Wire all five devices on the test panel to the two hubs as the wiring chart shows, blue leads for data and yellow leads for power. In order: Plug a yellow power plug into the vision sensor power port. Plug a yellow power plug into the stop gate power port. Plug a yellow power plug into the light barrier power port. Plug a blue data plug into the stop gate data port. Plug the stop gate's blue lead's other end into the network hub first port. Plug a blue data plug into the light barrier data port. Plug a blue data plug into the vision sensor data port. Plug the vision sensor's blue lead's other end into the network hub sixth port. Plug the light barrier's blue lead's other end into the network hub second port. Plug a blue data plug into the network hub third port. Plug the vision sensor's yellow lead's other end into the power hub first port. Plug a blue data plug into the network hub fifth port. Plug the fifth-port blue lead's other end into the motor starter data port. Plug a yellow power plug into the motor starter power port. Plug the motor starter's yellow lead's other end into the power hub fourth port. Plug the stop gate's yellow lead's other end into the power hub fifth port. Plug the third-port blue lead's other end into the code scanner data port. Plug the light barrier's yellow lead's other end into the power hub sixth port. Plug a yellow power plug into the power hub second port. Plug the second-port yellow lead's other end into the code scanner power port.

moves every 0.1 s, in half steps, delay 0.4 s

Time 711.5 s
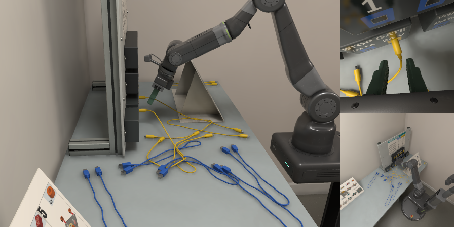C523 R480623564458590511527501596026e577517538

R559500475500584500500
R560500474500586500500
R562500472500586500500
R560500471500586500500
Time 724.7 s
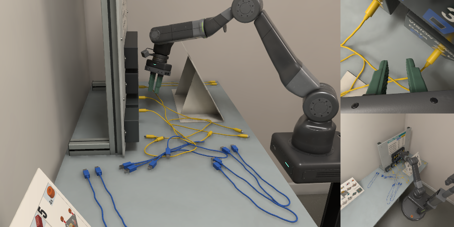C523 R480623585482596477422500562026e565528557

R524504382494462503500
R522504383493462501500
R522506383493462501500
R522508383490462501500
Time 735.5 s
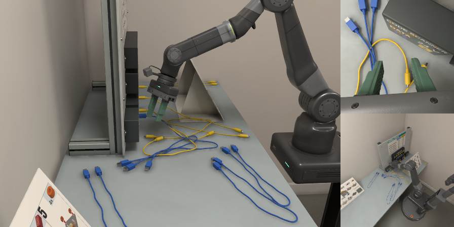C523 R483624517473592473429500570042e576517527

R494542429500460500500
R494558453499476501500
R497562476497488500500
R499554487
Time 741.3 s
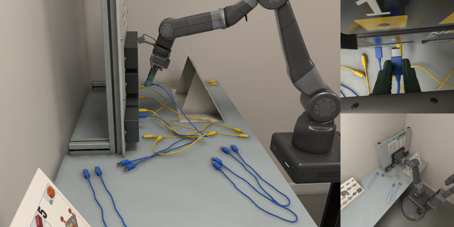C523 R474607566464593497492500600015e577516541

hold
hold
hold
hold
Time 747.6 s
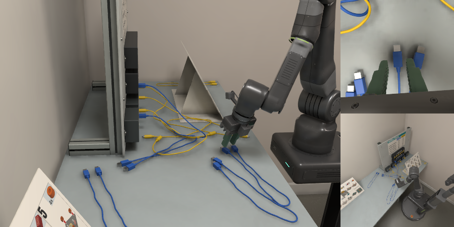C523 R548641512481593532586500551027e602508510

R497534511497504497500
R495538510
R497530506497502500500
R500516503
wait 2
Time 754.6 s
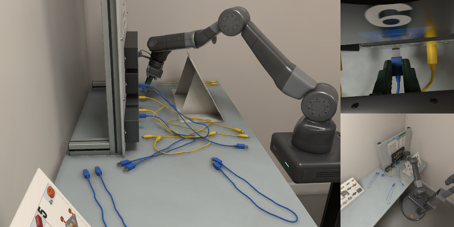C523 R466634626463593497491500600015e557544575

R476498498
hold
R492498500501502504500
R499496499501502501500
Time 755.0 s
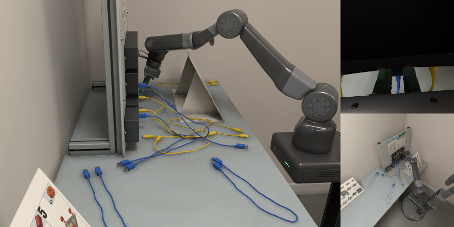C523 R464634626463593496491501600015e555546575

R500496500501500501500
hold
hold
R500498497
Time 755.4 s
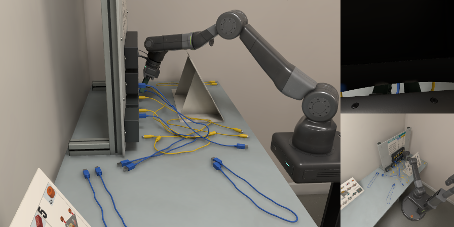C523 R463634626464593496491501600015e554547575

R500498497500500500512
hold
R501498499
hold
hold
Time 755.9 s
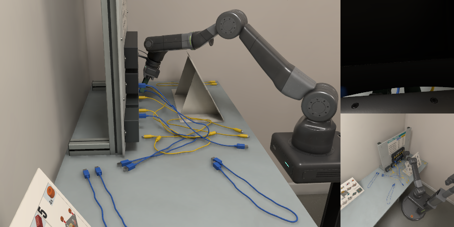C523 R463634626463593497491500600015e554547575

hold
R504492499
R511472498
R520448492500502500500
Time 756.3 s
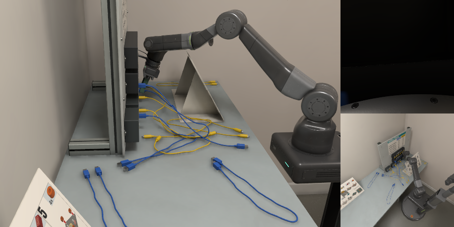C523 R463634626464593496491500600027e554547575

R529430473500506494500
R534428452500510489500
R532430432502514487500
R530434418500516486507
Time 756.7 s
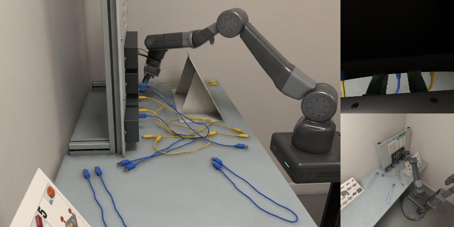C523 R465629625464593497492500600027e557543574

R529436408500516489500
R527438400500518492500
R526442391499518496500
R524448382499518499500
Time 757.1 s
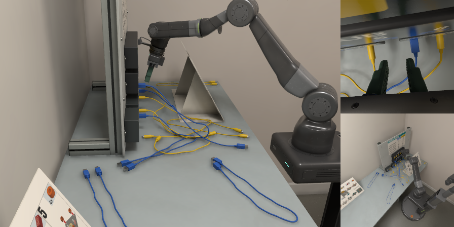C523 R472614612472596500501500600027e563531563

R520458378500516500500
R514468375500516503500
R508480374501518504500
R504488373501518504500
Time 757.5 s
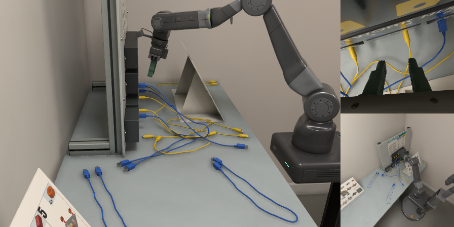C523 R477602589475597503515500599034e573520550

R500498371501516504500
R497506371500516506500
R493514372500518506500
R489522374503518506500
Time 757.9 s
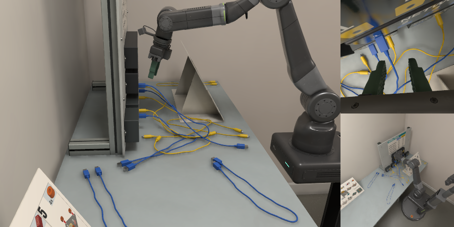C523 R479598565474596507526500597034e579515540

R484528375503518506500
R479530378501518507500
R474534382501518507500
R467538386503520506500
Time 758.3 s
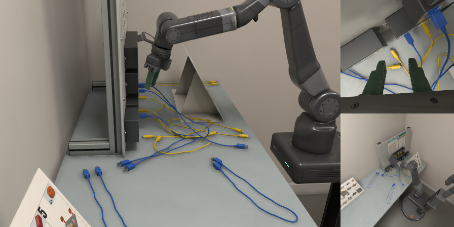C523 R477600538472595512539500592034e582514528

R457540392503520506500
R450542399503520506500
R441546407503520506500
R432550413503520506500
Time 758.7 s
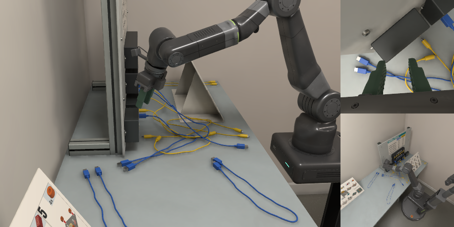C523 R472607511470593518551500586034e576519516

R423554421503520506500
R423560430503518506500
R434568450504514504500
R450572470503510503500
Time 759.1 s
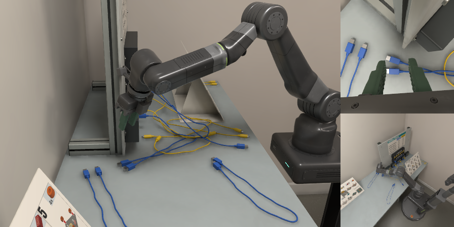C523 R458618487470592527566500576034e560538497

R471566492
R487556504
R496530507500500503500
R500510503
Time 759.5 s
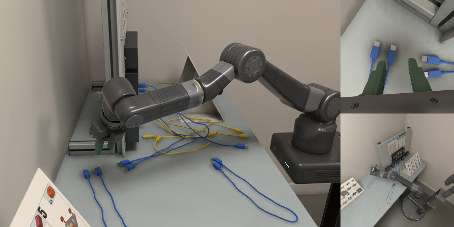C523 R444633475471590533574499567034e546566486

hold
hold
hold
hold
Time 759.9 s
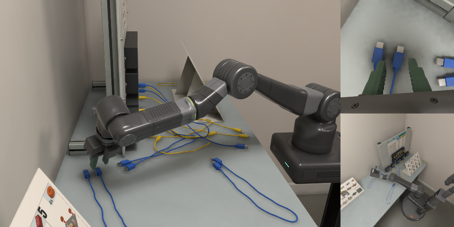C523 R441641475471590533574500567034e544572486

R503498506
R501498507
hold
R503498503
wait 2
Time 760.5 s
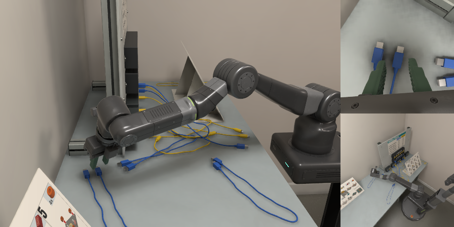C523 R441641476470590533574500567034e544571486

R498516507499500499500
R494534511
R494538511
R497528506
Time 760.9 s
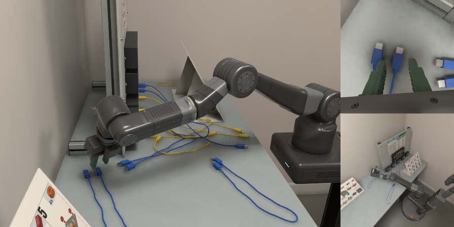C523 R441641476471590533574500567034e544571486

R501514504
hold
hold
R501498501497498500466
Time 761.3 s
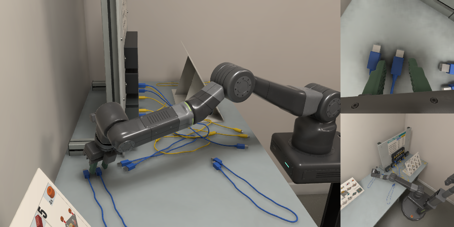C523 R440648477471590532574500567034e542575487

hold
R503498503500500500500
hold
R501498501
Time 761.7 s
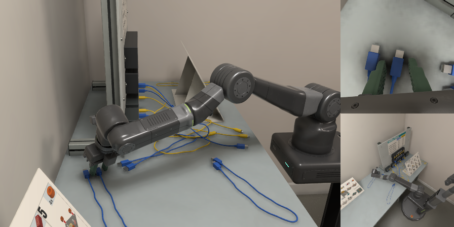C523 R440649478471590532574500567034e542575487

hold
hold
hold
R507470504
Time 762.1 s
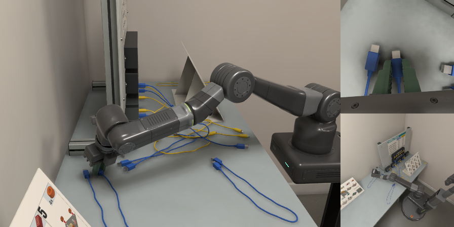C523 R440649478471590532574500567015e542575487

R511436506500498500500
R520400509500494500500
R529382514500492500500
R536368515500492500500
R539366515499492499500
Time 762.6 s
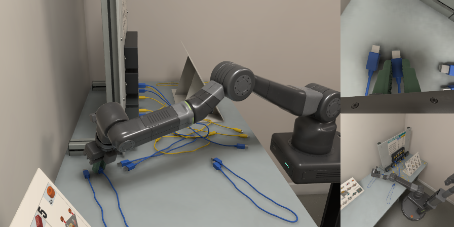C523 R440645478471590532574500568015e543574487

R540368517499492499500
R542370521500490500500
R545370521500488500500
R549372520500488500500
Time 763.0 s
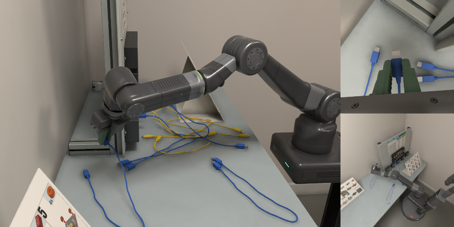C523 R448616481469590529569500572015e553551492

R553376522501486499500
R557378526501484499500
R561380528500482500500
R565384532500482500500
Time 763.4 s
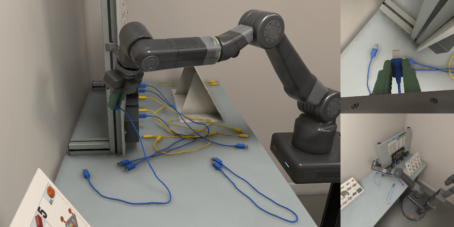C523 R457588485466590526562501578015e564534498

R572390536499480499500
R574396541499478499500
R576408552500476497500
R574424565499474496500
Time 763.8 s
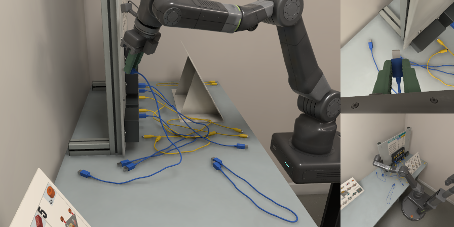C523 R468565489463590523553500585015e575523503

R561456577499476493500
R544488588497480491500
R525524600498482489500
R510550611496484487500
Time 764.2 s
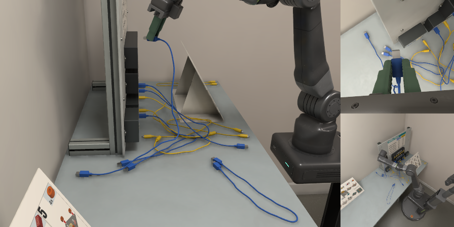C523 R486543501461591514535500594015e595509516

R498570612496488487500
R492580609499490487500
R488584604499492487500
R484586600499494490500
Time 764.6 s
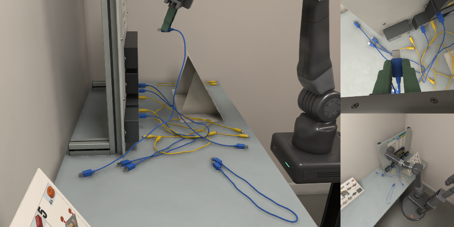C523 R492545519465594508522500597015e602506524

R483590598499494490500
R481590597500492489500
R480592596500492492500
R480594593500492494500
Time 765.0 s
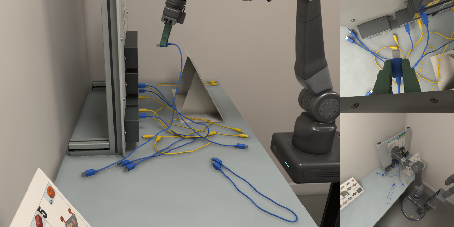C523 R489565545475597503515501599015e595507532

R479598588502492496500
R473600583501492499500
R471602574501490504500
R471602566501488513500
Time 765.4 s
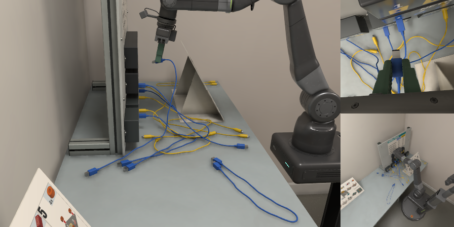C523 R484583563481598501509500600015e586511538

R473596553501488521500
R475586540501488527500
R479578528499490528500
R482570519499492528500
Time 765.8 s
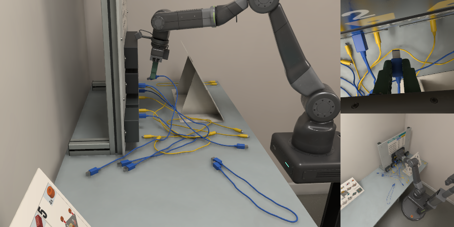C523 R478605580481598500502500600015e573519546

R487562509499494520500
R491552503500496511500
R496530498
hold
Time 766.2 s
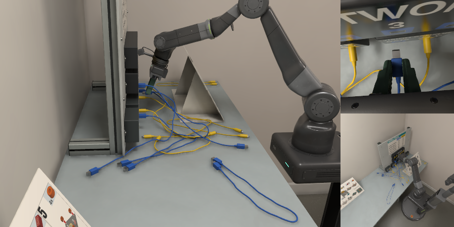C523 R472626590461592497493500600015e567526554

R501496499
hold
hold
hold
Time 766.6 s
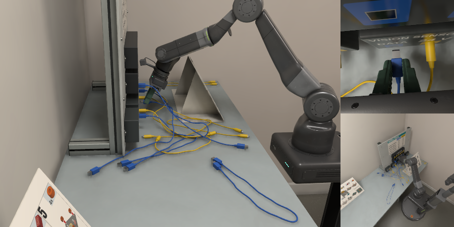C523 R471634590457590496491500600015e564528556

R502498496
R502498493
hold
hold
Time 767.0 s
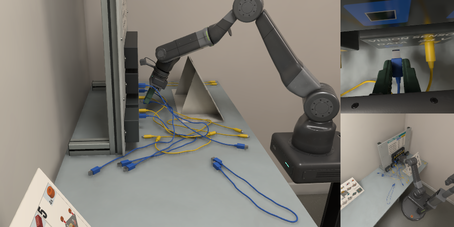C523 R471634590457590496491500600015e564528556

hold
R499498499
R496498498
R492498497
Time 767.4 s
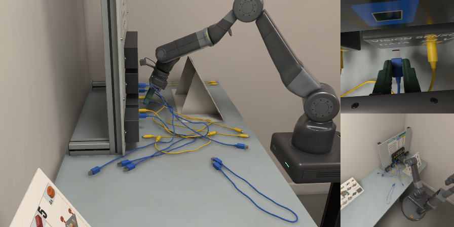C523 R471634590457590496491500600015e564528555

R489498497
R487498498
R482498498500500503500
R475498496500500506500
R472498496500500508500
